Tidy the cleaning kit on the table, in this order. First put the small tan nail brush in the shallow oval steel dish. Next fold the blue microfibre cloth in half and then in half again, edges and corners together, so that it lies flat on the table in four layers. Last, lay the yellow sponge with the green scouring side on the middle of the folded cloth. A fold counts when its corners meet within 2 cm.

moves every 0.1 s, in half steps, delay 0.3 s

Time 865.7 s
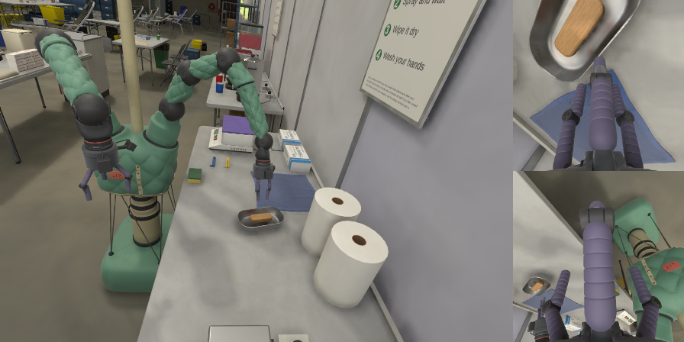C531 R407630404500600500400500493102e351548469 L530676477506598479401508508040e480550524

L505506518
hold
hold
hold
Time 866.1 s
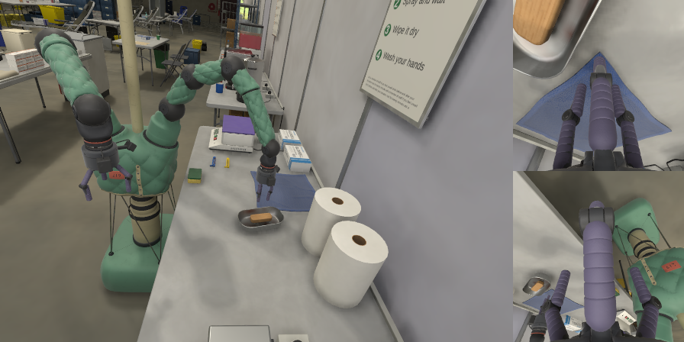C531 R408630404500600500400500493102e351548469 L532680483500600499401500515040e484555520

hold
hold
L497496501
L496496501
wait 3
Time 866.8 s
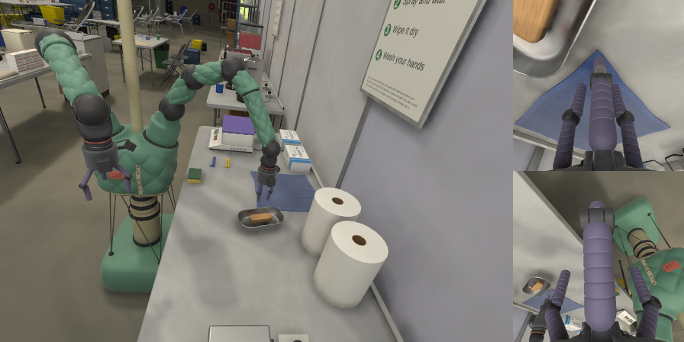C531 R407630404500600500400500493102e351548469 L532680483500600499401500515040e484555520

L497516501
L497534501500502500500
L496550501
L497550501
L497544501501500498500
